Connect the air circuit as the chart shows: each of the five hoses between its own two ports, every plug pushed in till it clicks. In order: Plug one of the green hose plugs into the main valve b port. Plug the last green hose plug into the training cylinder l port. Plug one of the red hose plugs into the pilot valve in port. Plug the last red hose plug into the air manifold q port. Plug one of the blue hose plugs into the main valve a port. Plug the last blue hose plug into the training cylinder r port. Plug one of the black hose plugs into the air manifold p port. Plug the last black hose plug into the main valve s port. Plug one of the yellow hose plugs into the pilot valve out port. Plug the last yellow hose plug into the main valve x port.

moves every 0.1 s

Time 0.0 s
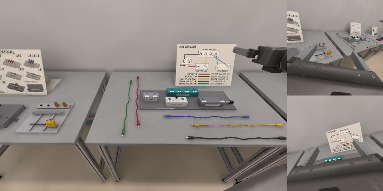C542 R597548363498521598600505501110e631497251 L350581297554519582583499445110e349590193 E482541

hold
R500497500 L500497500
R500492500e500492500 L500492500e500492500
R500483500e501484500 L500483500e500483500
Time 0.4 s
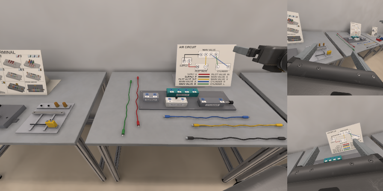C542 R597547363498521598600505501110e631497250 L350580297554519582583499445110e349591193 E482541

R500476500e499476500 L500476500e500477500
R500473500e496473498 L500473500e499475500
R500475500e497475498 L500475500e499477500
R500478500e499478499 L500478500e500479500
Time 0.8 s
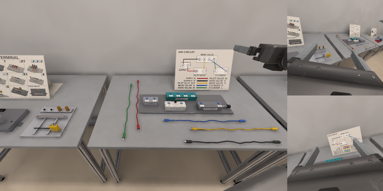C542 R597546363498521598600506501110e630496250 L350579297554519582583499445110e349590193 E482541

R500478500e500478499 L500478500e500479500
R501478500e500478500 L500477500e500478500
R501479500e501478500 L500478500e500478500
R500479500e501479501 L500479500e500479500
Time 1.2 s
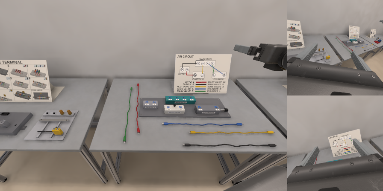C542 R597546363498521598600505501110e630495250 L350579297554519582583499445110e349589193 E482541

R500482500e504482502 L500482500e501481499
R500489500e506489503 L500490500e502486499
hold
R500500500 L501500500
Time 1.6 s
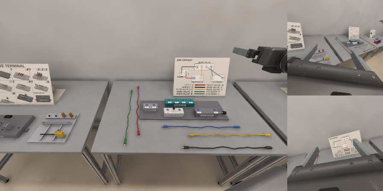C542 R597548363498521598600505501110e631497251 L350581297554519582583499445110e349590193 E482541

hold
hold
hold
B500500499
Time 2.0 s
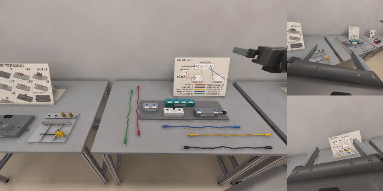C542 R597548363498521598600505501110e631497251 L350581297554519582583499445110e349590193 E482541

B500500494
B500500484
B500500472
R502500500 L501499501 B500500462
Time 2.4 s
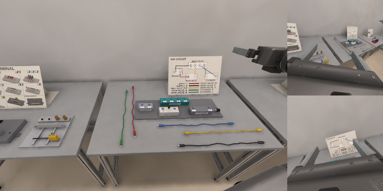C542 R597548363498521598600505501110e631497253 L350581297554519582583499445110e350590191 E482541

B500500453
R502500499 L501499501 B500500444
L501500501 B500500438
B500500431
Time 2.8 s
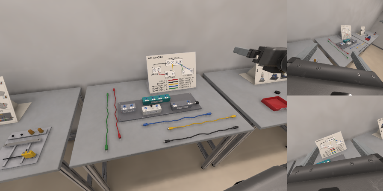C542 R597548362498521598600505501110e631497253 L350581297554519582583499445110e350590189 E482541

B500500426
R501500500 B500500424
L501499501 B500500422
B500500421
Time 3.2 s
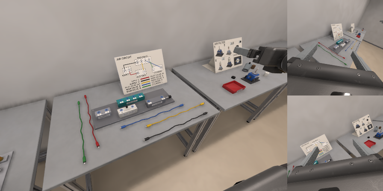C542 R598548362498521598600505501110e631497254 L350581298554519582583499445110e350590189 E482541

B500500423
L500500499 B500500426
B500500432
B500500437
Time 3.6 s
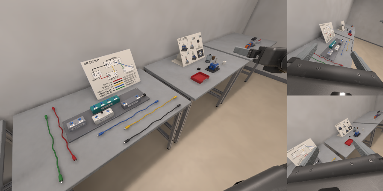C542 R598548362498521598600506501110e632497250 L350580298554519582583499445110e349590193 E482541

B500500444
B500500452
R499499500 L499500499 B500500462
B500500472
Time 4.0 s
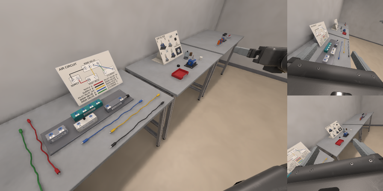C542 R597548362498521598600506501110e631497251 L350580297554519582583499445110e349590191 E482541

B500500482
R498500501 L499500498
hold
hold
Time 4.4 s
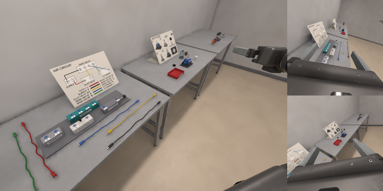C542 R597548363498521598600506501110e631497251 L350581297554519582583499445110e349590193 E482541

hold
hold
hold
E509505
E532518
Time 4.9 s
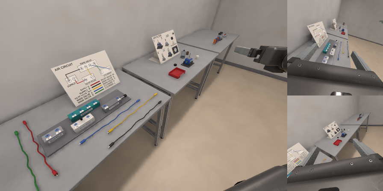C543 R600548361500521598600506499110e632497248 L352580300556519581582499443110e348590196 E483542

E560534
E580545
E579545
E556532
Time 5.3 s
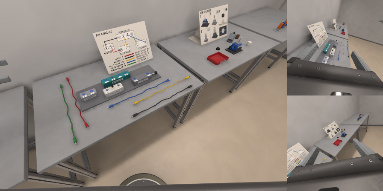C552 R632545330526521594596505472110e632493213 L376577339576519563564499423110e345587240 E499551

hold
hold
hold
hold
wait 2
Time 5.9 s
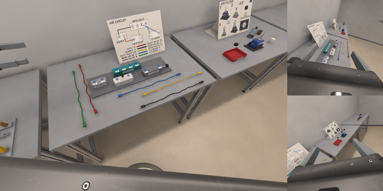C555 R641544317536521591593505463110e629492200 L388576351582519555556499417110e347586256 E505554

L506507502495500499460
L514515504489501497460
L522523506483501496460
L529529507478501495460
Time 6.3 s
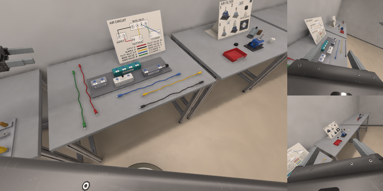C555 R641543317536521591593506463110e629492200 L392580352583522552555490417086e347586258 E505554

L536534506472501495460
L541537504469501496469
L543537500467501498500
L544536496466501499500e510500530
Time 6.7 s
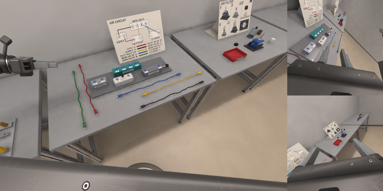C555 R641543317536521591593505462110e629492200 L406594355585534540552456427034e350587268 E505554

L544534492466500501500e508494529
L542533488466499504500e507490527
L538532483466498507500e508489529
L535533479465497510500e511490531
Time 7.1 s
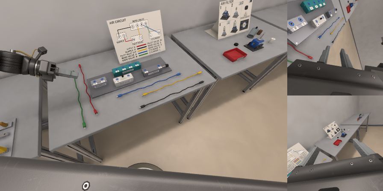C555 R641544317536521591593505462110e629492200 L426609350583553517555426460034e353584279 E505554

L529534475466496514500e511487530
L523534472467495517500e512486530
L513535470469493520500e512485528
L505536468471492522500e512485526
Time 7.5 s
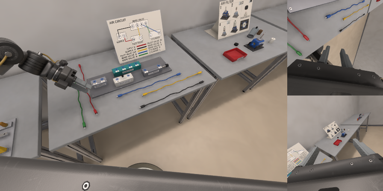C555 R641543316536521591593505462110e629492200 L435621341572569496569428494034e358579290 E505554

L494537467474491525500e510482522
L484537468476490527500e510483520
L476535471481489527500e509484518
L471533475485490526500e508485515
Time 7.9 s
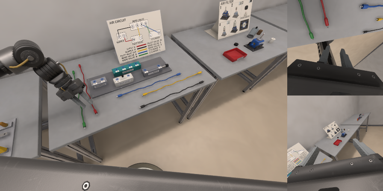C555 R641544317536521591593505462110e629492200 L430638327544586475589463528034e361572298 E505554

L470529479489491524500e507486513
L471524484492492520500e506488511
L476518489495494516500e504490507
L481514492497495512500e504492507
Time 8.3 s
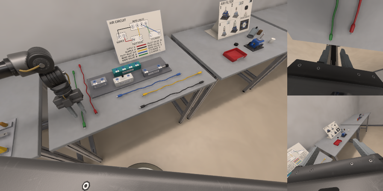C555 R641544317536521591593506463110e629492200 L419648320521592467591494541034e363567302 E505554

L489508496498497507500
hold
hold
hold
